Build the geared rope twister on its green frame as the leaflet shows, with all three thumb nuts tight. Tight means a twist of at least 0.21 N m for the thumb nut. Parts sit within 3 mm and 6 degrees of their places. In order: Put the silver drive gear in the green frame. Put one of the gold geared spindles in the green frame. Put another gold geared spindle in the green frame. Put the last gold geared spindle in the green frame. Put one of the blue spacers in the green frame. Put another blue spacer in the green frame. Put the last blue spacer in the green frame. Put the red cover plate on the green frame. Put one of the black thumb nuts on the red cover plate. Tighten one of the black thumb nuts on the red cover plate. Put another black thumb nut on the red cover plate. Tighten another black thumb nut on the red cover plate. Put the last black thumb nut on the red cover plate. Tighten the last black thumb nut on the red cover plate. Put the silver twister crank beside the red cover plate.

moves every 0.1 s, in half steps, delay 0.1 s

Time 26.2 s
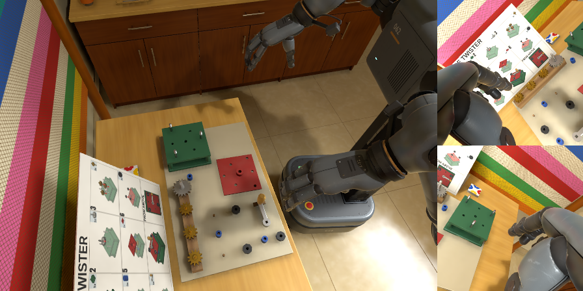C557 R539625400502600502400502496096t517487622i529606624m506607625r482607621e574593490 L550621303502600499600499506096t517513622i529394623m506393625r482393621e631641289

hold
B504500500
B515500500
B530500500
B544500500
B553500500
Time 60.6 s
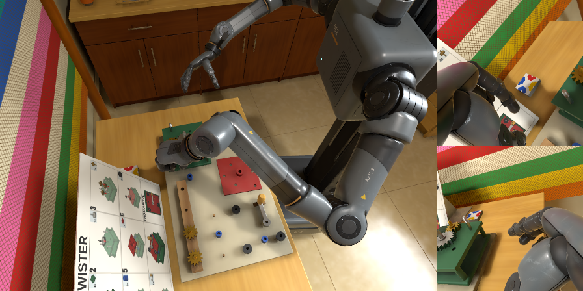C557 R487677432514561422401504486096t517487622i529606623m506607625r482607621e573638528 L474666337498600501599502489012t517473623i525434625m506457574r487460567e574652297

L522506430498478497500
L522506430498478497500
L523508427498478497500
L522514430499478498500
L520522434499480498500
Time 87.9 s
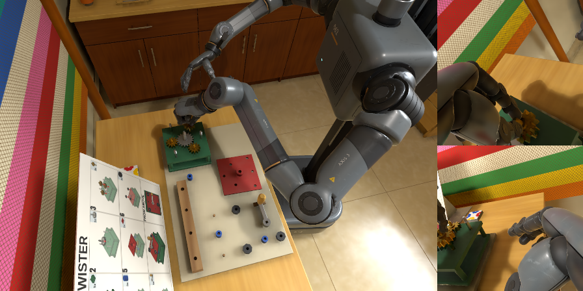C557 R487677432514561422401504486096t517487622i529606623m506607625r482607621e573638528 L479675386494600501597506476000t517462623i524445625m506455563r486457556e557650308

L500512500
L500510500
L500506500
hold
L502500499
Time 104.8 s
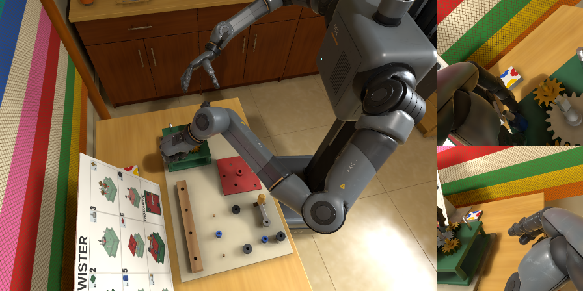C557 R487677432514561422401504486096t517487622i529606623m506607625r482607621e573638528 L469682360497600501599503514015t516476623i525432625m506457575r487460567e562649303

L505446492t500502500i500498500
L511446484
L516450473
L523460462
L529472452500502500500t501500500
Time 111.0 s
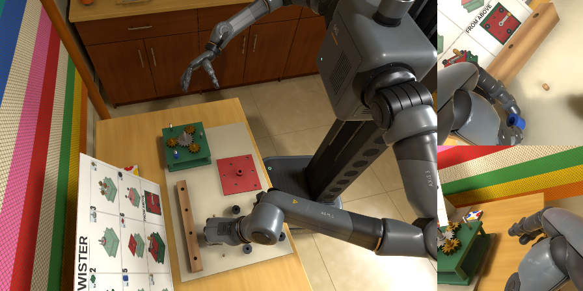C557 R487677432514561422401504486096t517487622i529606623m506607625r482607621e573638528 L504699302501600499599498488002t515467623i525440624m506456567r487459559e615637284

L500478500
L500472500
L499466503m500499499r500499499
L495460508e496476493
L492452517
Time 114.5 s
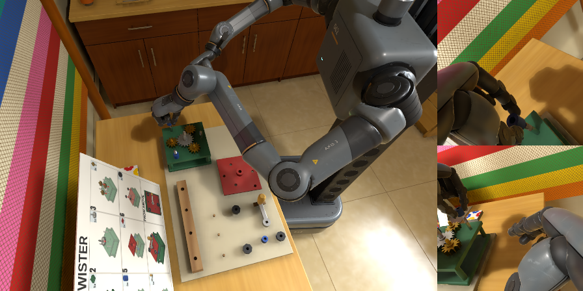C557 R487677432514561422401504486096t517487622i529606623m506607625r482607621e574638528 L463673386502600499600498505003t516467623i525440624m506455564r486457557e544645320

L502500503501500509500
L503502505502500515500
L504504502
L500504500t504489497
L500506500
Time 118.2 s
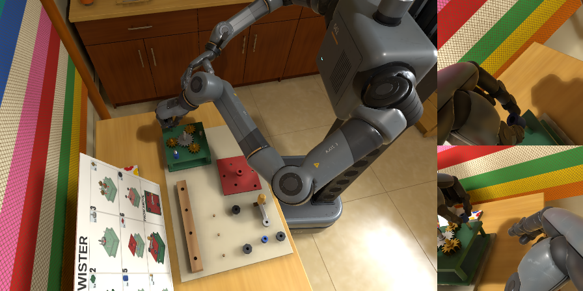C557 R487677432514561422401504486096t517487622i529606623m506607625r482607621e574638528 L463678387492600498600508505003t517467623i525440624m506455564r486457557e547649319

L500518500t502490497
L500516500e501500497
L500516500
L500514500
L500512500
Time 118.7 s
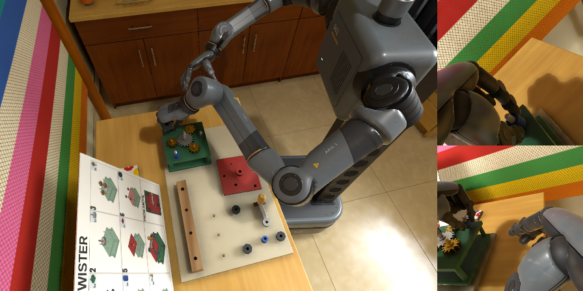C557 R487677432514561422401504486096t517487622i529606623m506607625r482607621e574638528 L463683387492600498600508505003t517467623i525440624m506455564r486457557e548650318

L502508499
L502506499
L500502500
hold
hold
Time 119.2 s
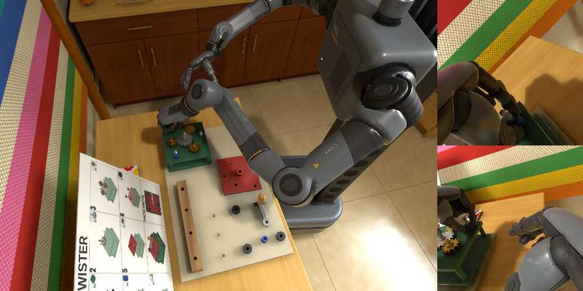C557 R487677432514561422401504486096t517487622i529606623m506607625r482607621e574638528 L463685387492600498600508505003t517467623i525440624m506455564r486457557e548650319

Lt501495499i499506498
Lt500499500i500501500
Lt500501500i500499500
Lt500502500i500498500
Lt500502500i500498500
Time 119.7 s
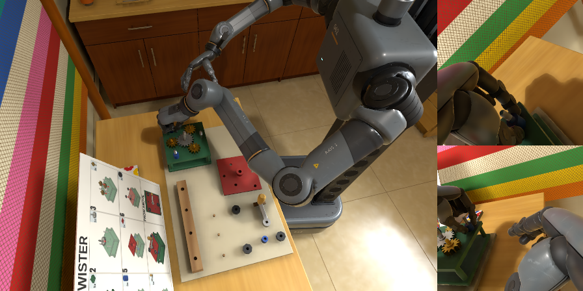C557 R487677432514561422401504486096t517487622i529606623m506607625r482607621e574638528 L463685387492600498600508505005t516468623i525438625m506455564r486457557e548650319

Lt500503500i500498500
Lt500507500i500495500m500501504r500501504
Lt500508500m500501507r500502506
Lt500508500m500501507r500502507
Lt501506501i500498500m500500506r500501505
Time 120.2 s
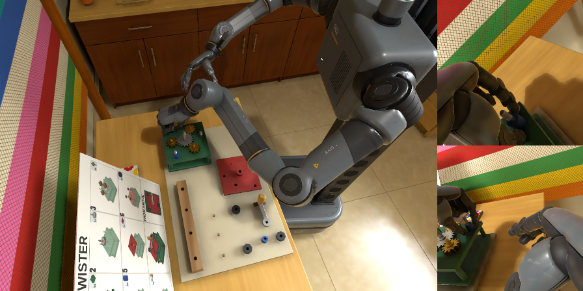C557 R487677432514561422401504486096t517487622i529606623m506607625r482607621e573638528 L463685387492600498600508505013t517474623i525433625m506457569r487459561e548650319

Lt501505501m500500504r500500504
Lm500500503
Lr500500502
Lt500501500
hold
L500490500
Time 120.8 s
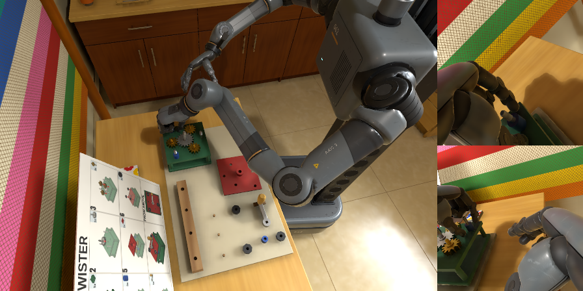C557 R487677432514561422401504486096t517487622i529606623m506607625r482607621e573638528 L463684387492600498600508505017t517478623i525432625m506457574r487460567e548650319

L501470502t500500501
L502448499t500499500
L506438494t500498500
L514438482t499500500i500498500
L526442470
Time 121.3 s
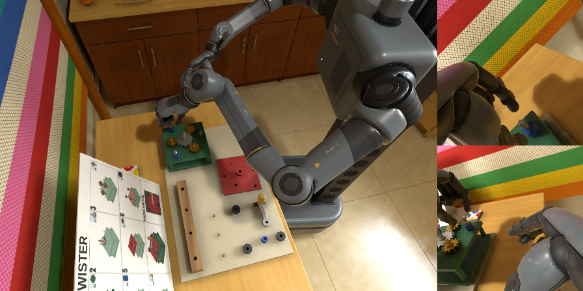C557 R487677432514561422401504486096t517487622i529606623m506607625r482607621e574638528 L465672385492600498600508505017t517477624i525431625m506457574r487460567e547646317

L536454456500504500500t500501500e524480452
L545468447499512498500
L551482438500520496500
L553490434500522496500
L555496433499524498500
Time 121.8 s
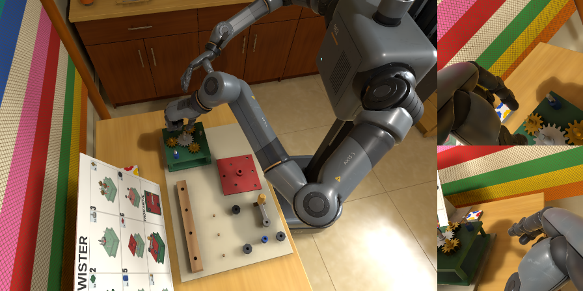C557 R487677432514561422401504486096t517487622i529606623m506607625r482607621e574638528 L477664370493600499600507493018t517478624i526430625m506457574r487460567e559642300

L555500433499524498500
L556504435500526496500
L556506435500526496500
L556508435500526496500e594436451
L556510435498528497500
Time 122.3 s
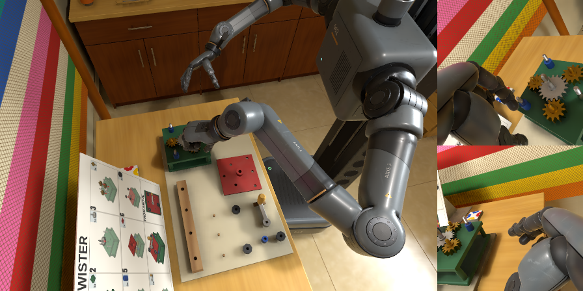C557 R487677432514561422401504486096t517487622i529606623m506607625r482607621e574638528 L491665352495600499595505469018t517478624i526430625m506457574r487460567e583630284

L555510433498528497500
L555512433501526497500
L550510441501524497500e571392496
L543508452498522497500e555448501
L539508457498520497500e552526501
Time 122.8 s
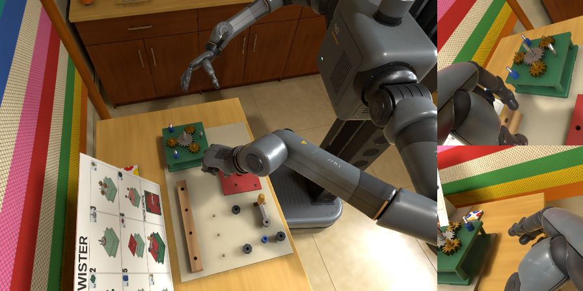C557 R487677432514561422401504486096t517487622i529606623m506607625r482607621e574638528 L505667336496600499585503447018t517478624i526430625m506457574r487460567e604608280

L544510449500520496500
L551510438500524496500
L557512432498526497500
L558512434498528497500
L556514435500528496500
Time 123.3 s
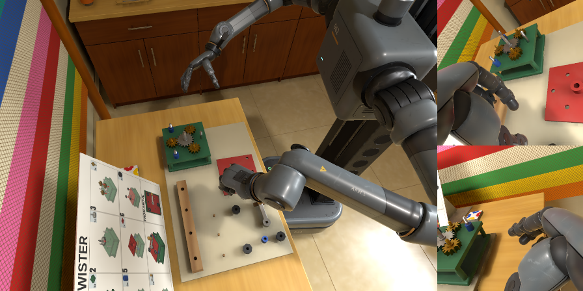C557 R487677432514561422401504486096t517487622i529606623m506607625r482607621e574638528 L518670320497600499570501429018t517478624i526430625m506457574r487460567e621623282

L554516436500526496500
L554522436499524494500
L552530440499520494500
L545540447500512496500
L540550454499506498500
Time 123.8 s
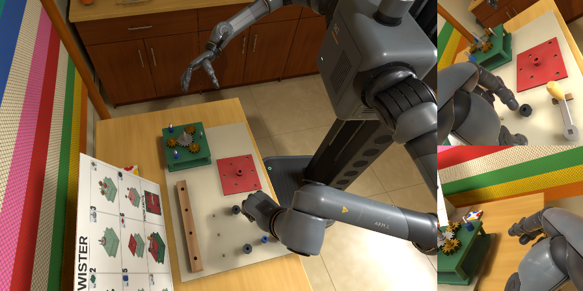C557 R487677432514561422401504486096t517487622i529606623m506607625r482607621e574638528 L531676304499600499555500417018t517478624i526430625m506457574r487460567e630631287

L531556467
L521554477
L511546488e507504503
L506540494
L502526499
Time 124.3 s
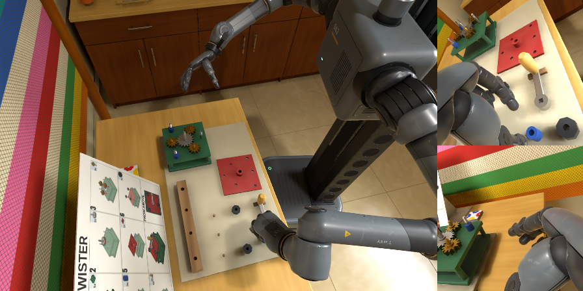C557 R487677432514561422401504486096t517487622i529606623m506607625r482607621e573638528 L536690299500600499554499416018t517478624i526430625m506457574r487460567e634634289

L500510500
hold
hold
hold
L500504500
L499510498
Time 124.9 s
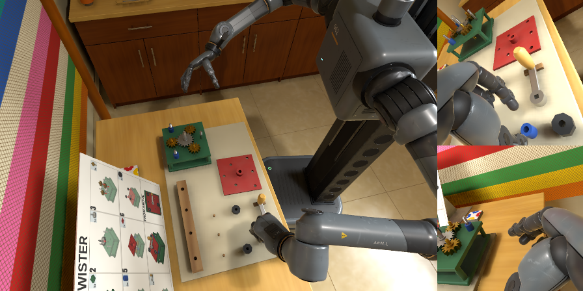C557 R487677432514561422401504486096t517487622i529606623m506607625r482607621e574638528 L536691299500600498554499416018t517478624i526430625m506457574r487460567e634634289

L499516498
L502520499
L502524499
L502522499
L502520499
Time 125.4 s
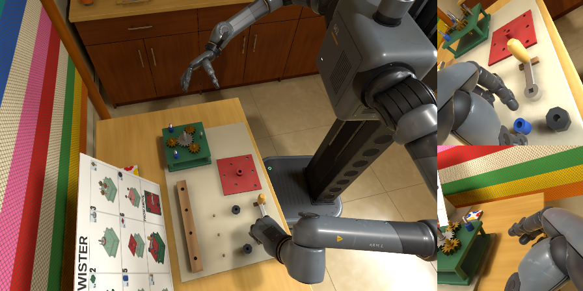C557 R487677432514561422401504486096t517487622i529606623m506607625r482607621e574638528 L536697298500600498554499416018t517478624i526430625m506457574r487460567e633636289

L501518497
L501512497
L502508499
hold
hold
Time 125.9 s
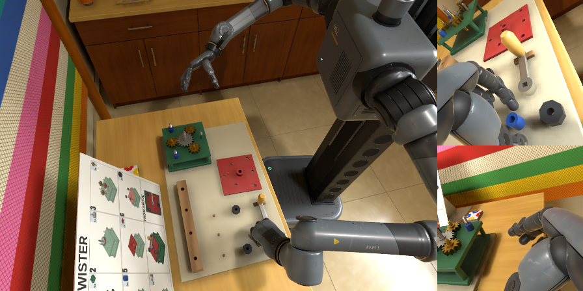C557 R487677432514561422401504486096t517487622i529606623m506607625r482607621e573638528 L536700298500600498554499416018t517478624i526430625m506457574r487460567e633637289

hold
Lt500494500i500505500
hold
Li500505500
Lt500496500i500505500
Lt500496500i500505500
Lt500496500i500505500
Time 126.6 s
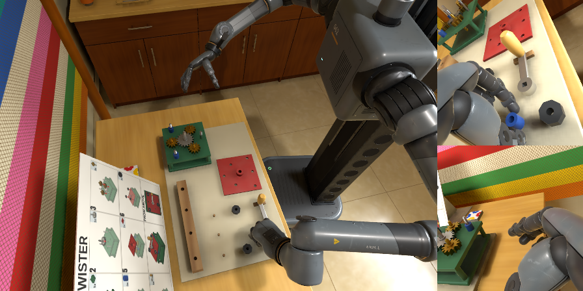C557 R487677432514561422401504486096t517487622i529606623m506607625r482607621e573638528 L536700298500600498554499416008t517471624i525437625m506457574r487460567e633637289

Lt500495500i500505500
Lt500499500i500502500
Lt500496499i499504499r500500499
Lt501494498i500506498m500500497r500500497
Lt501493498
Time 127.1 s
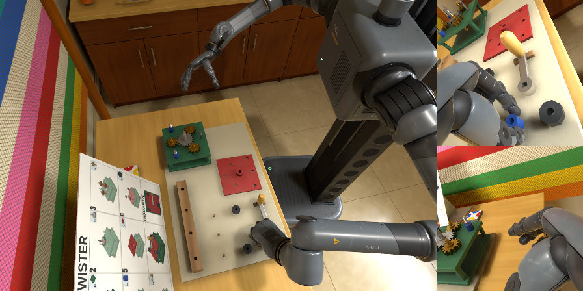C557 R487677432514561422401504486096t517487622i529606623m506607625r482607621e573638528 L536700298500600498554499416004t517469624i525440625m506457574r487460566e633637289

Lt501492498i499508497m500500497r500500497
Lm500500497r500500497
Li499508497m500500497r500500497
Lt502492498m500500497r500500497
L500498500m500500497r500500497
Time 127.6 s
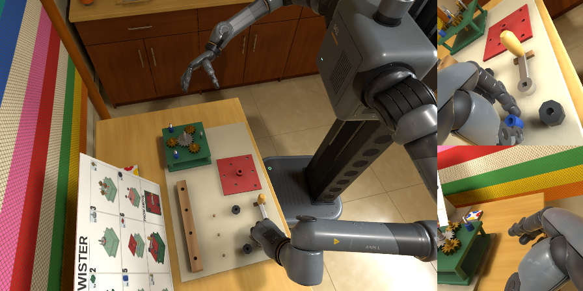C557 R487677432514561422401504486096t517487622i529606623m506607625r482607621e573638528 L536700298500600498554499416002t516468623i525441625m506457569r487460561e633637289

L500494500t502491498i499508498m500500497
L500490500t503491498m500500497r500499498
L500484500i499509497r500499498
L500478500m500499498
L499474498r500499499
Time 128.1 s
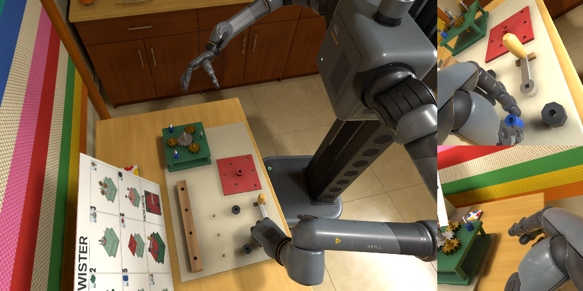C557 R487677432514561422401504486096t517487622i529606623m506607625r482607621e573638528 L536697298500600498555499416002t516467624i525441625m506457565r487459558e634636289

L498468501t502490497m500499499
L495460508r500499499e499484494
L491454515t503490497i499510496
L487448525
L479446534t503490497
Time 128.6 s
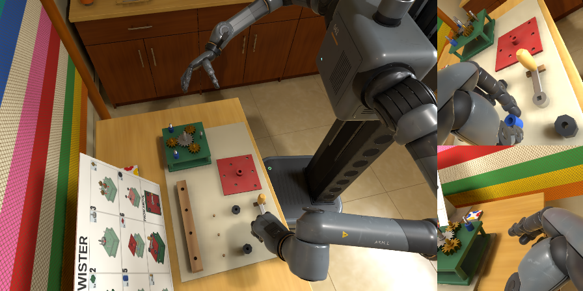C557 R487677432514561422401504486096t517487622i529606623m506607625r482607621e573638528 L535687300500600498554499416002t516467623i525442625m506455564r486457556e633633288

L472446543t503489497
L467448549
L464454555i499511496
L462462561e459472483
L462470564t503488497
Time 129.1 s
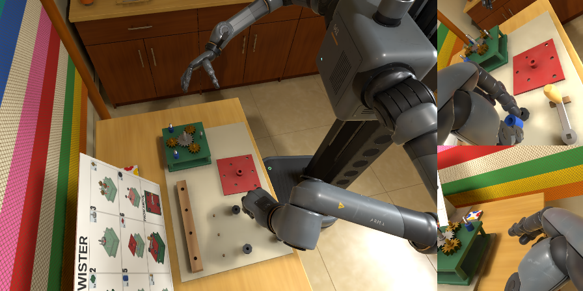C557 R487677432514561422401504486096t517487622i529606623m506607625r482607621e573638528 L527673313500600498554498416002t516467623i525442625m506455564r486457556e624628284

L461480566
L458488569
L456492570e435456486
L456494570
L456494570
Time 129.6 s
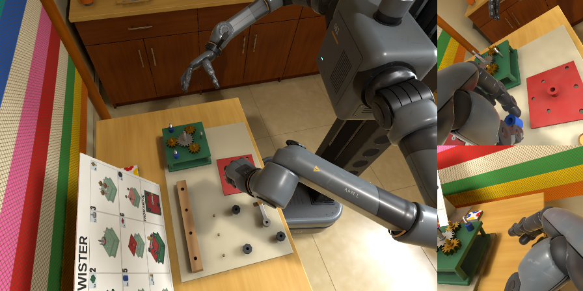C557 R487678432514561422401504486096t517487622i529606623m506607625r482607621e573639528 L516669331501600498554498416002t516467623i525442625m506455564r486457556e608616280

L455494568e426478499
L454496566
L455498568
L456500570
L455500572
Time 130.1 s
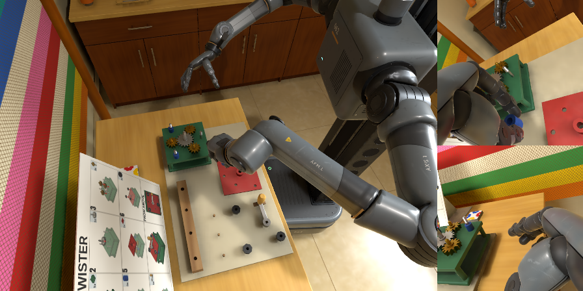C557 R487677432514561422401504486096t517487622i529606623m506607625r482607621e574638528 L504668350501600498554498416002t516466623i525442625m506455564r486457556e588622282

L455500575
L456500574
L459500570
L461504566
L466508559
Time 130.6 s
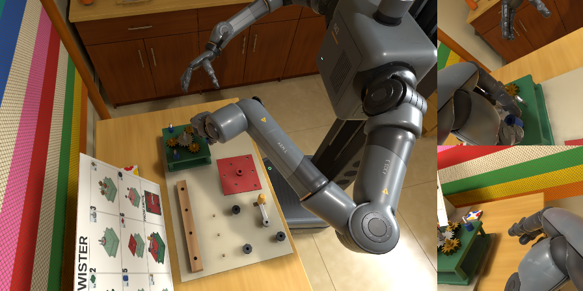C557 R487677432514561422401504486096t517487622i529606623m506607625r482607621e574638528 L493668369500600498554498416001t516466623i525442625m506455564r486457556e568634291

L473516547
L479520534
L487522520
L494520509
hold
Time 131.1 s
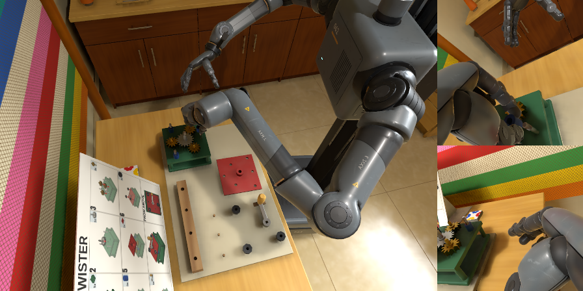C557 R487677432514561422401504486096t517487622i529606623m506607625r482607621e574638528 L487673379500600498554498416001t516466623i525442625m506455564r486457556e562639297

hold
Lt504489497i499512496
hold
L503500501t504490497i499510496
L508500502500500504500t503491497i499509496
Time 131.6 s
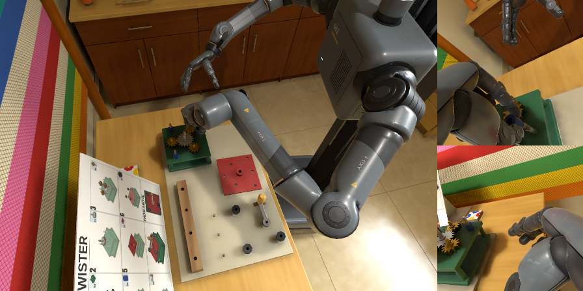C557 R487677432514561422401504486096t517487622i529606623m506607625r482607621e574638528 L487674379500600498554499416001t517466624i524442625m506455564r486457556e562639297

L511502503t503492498i499508497
L507504500499500503500
Lt503493498i499507498
L500502500
Lr500500501
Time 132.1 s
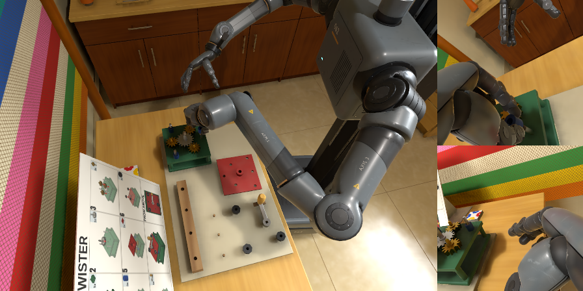C557 R487677432514561422401504486096t517487622i529606623m506607625r482607621e574638528 L488674380497600498555500416002t518467624i525441625m506455564r486457556e563639296

hold
Lt501493498
hold
hold
L498500501
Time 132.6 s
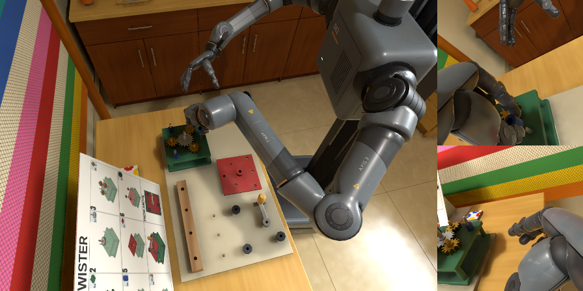C557 R487677432514561422401504486096t517487622i529606623m506607625r482607621e574638528 L488674380497600498555500416002t517467623i525441625m506455564r486457557e563639296

hold
L500502500
hold
L500504500
L500504500i499507498m500500501r500500501
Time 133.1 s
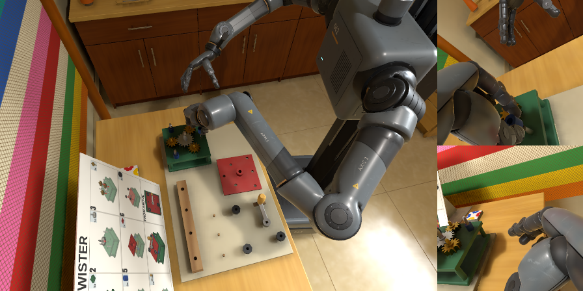C557 R487677432514561422401504486096t517487622i529606623m506607625r482607621e574638528 L488675380497600498555500416002t517467623i525441625m506455564r486457557e563639297

hold
L500502500
L500504500t502494498
hold
hold
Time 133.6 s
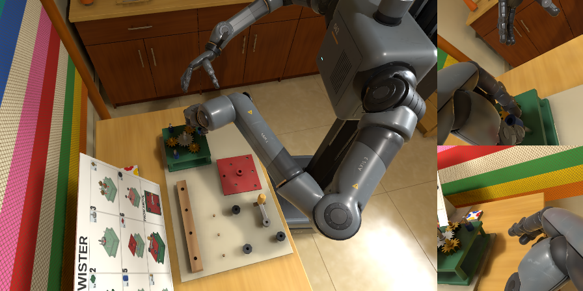C557 R487677432514561422401504486096t517487622i529606623m506607625r482607621e574638528 L488676380498600498555500416002t517467623i525441625m506455565r486457558e563640297

hold
hold
L502502499
L503508501
L503512501
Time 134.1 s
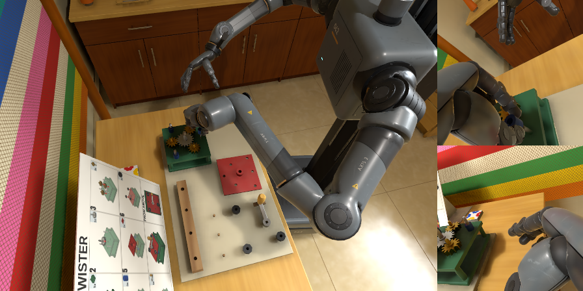C557 R487677432514561422401504486096t517487622i529606623m506607625r482607621e574638528 L488676380497600498555500416002t517467623i525441625m506455565r486457558e564640297

L500514500
L500516500
L500516500
L500518500
L500516500
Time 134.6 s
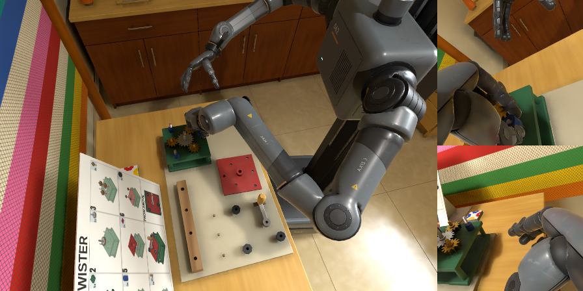C557 R487677432514561422401504486096t517487622i529606623m506607625r482607621e574638528 L488680380497600498555500416002t518467623i524442625m506455565r486457558e564642297

L500514500
L500512500
L500510500t500494499
L500508500
hold
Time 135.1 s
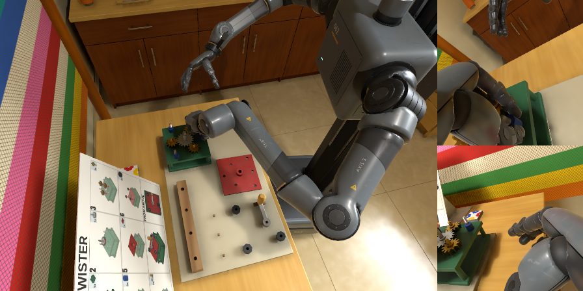C557 R487677432514561422401504486096t517487622i529606623m506607625r482607621e574638528 L488684380498600498554500416002t517467623i524442625m506455565r486457558e565643297

hold
hold
Lt501497499i500503499
Lt501500500i500501500
Lt500501500i500499500
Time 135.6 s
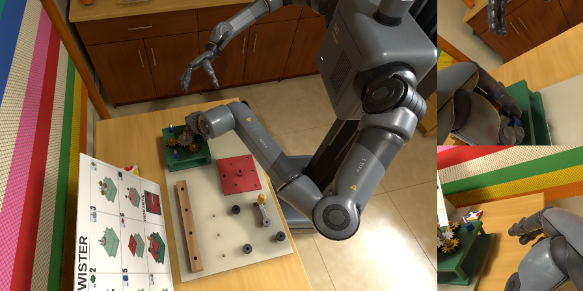C557 R487677432514561422401504486096t517487622i529606623m506607625r482607621e574638528 L488684380498600498555500416003t517468624i524442625m506455565r486457558e565643297

Lt500502500i500498500
Lt500502500i500498500
Lt500503500i500497500
Lt500505500i501493500m500501504r500501503
Lt500504500m500501507r500502506
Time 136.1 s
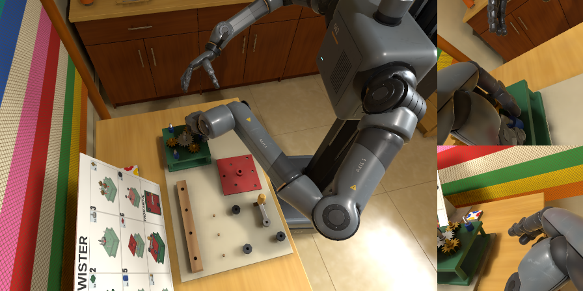C557 R487677432514561422401504486096t517487622i529606623m506607625r482607621e574638528 L488684380497600498555500416009t517472624i525438625m506456565r487458559e565643297

Lm500501507r500502506
Lm500500506r500501505
hold
Lr500500502
Lm500500501
hold
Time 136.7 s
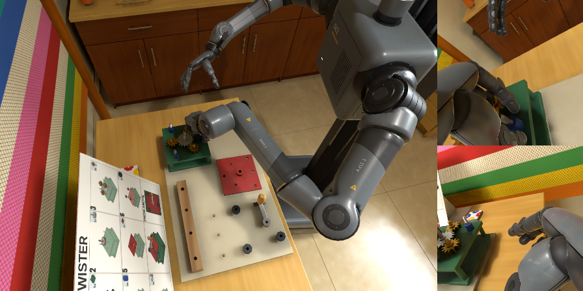C557 R487677432514561422401504486096t517487622i529606623m506607625r482607621e574638528 L488684380497600498555500416013t517474624i525433625m506457574r487460566e565643297

hold
L500480500
L502460499501500497500t500502500i500498500
L503448498500502496500
L507448496500506496500t500502500
L509450492501516497500t500507500i501493500
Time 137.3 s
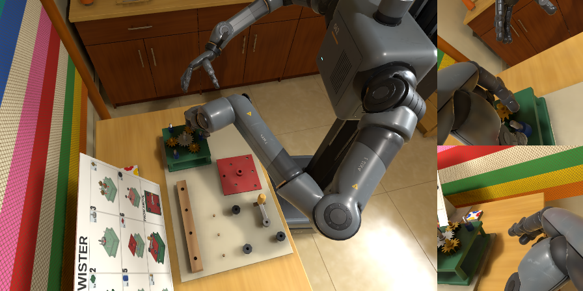C557 R487677432514561422401504486096t517487622i529606623m506607625r482607621e574638528 L489674379500600498553499415016t517476624i525431625m506457575r487460566e563639297

L513458490502524499500t500512500i501488500
L516470488500528500500t500514500i501486500
L518480484500530500500
L520486483499532498500
L521490485499532498500
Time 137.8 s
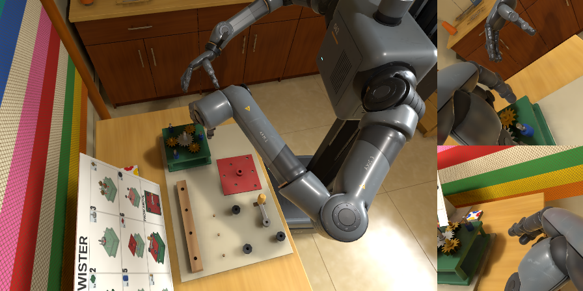C557 R487677432514561422401504486096t517487622i529606623m506607625r482607621e574638528 L493667376499600498529499404038t517491624i527416625m506457575r487460566e563634295

L519492486500532500500
L520496483500532500500t500502500i500498500
L522500482499530498500t500508500i501493500
L522502482499530498500t500513500i501487500
L520504483500532500500t500515499i501487500
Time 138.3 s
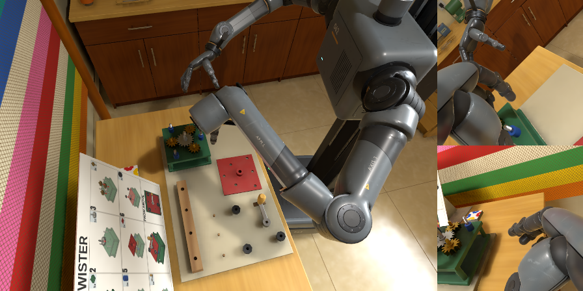C557 R487677432514561422401504486096t517487622i529606623m506607625r482607621e574638528 L498666372499600498500498400049t516498624i528409625m506457575r487460566e564633294

L519506481502532499500t500515498i501489499
L519508481501532497500i501491498
L520508483499532498500
L520508483500532500500
L522508482500530500500
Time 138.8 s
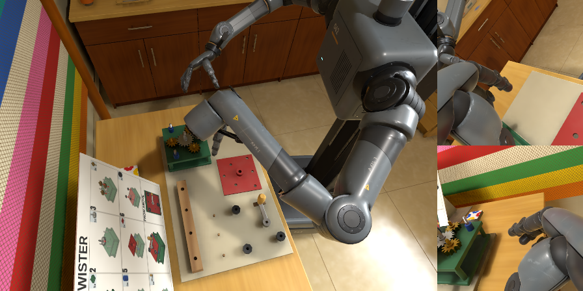C557 R487677432514561422401504486096t517487622i529606623m506607625r482607621e574638528 L503668367499600500470499405071t516513622i529395624m506457575r487460566e564634294

L522506482499530498500
L522506482497532499500
L522506482498532501500
L522508482500532500500e499494498
L522508482499532498500
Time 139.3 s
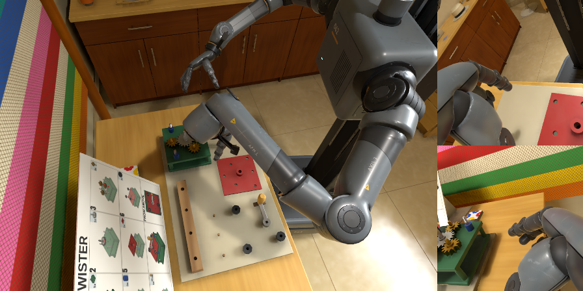C557 R487677432514561422401504486096t517487622i529606623m506607625r482607621e574638528 L509670363498600500443499418071t516513622i529395623m506457575r487460566e564634294

L520510483499532498500
L519516486500530500500
L519520486500530500500
L519522486499532498500
L518522487499532498500e494492499
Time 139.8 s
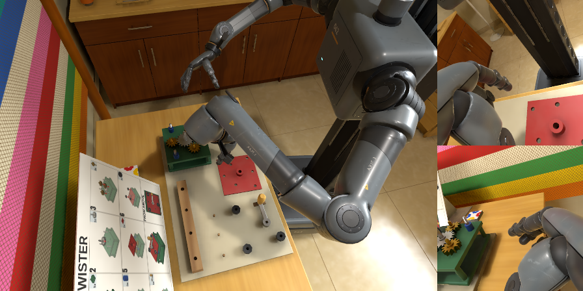C557 R487677432514561422401504486096t517487622i529606623m506607625r482607621e574638528 L515674359499600500422499438071t516513622i529395623m506457575r487460566e564635294

L518522487500532500500e495478496
L518522487500532500500e495476496
L514524489500532500500e492478498
L513526490498530501500e488480500
L509524495498526501500e488484503
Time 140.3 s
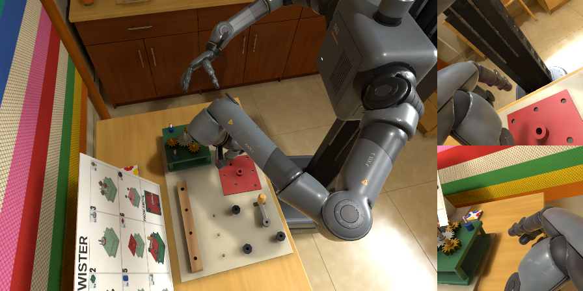C557 R487677432514561422401504486096t517487622i529606623m506607625r482607621e574638528 L519681356498600500407499464071t516513622i529395623m506457575r487460566e562629294

L505522497500522500500
L503518498500518500500e491498505
L503516501500512500500
L500508500
hold
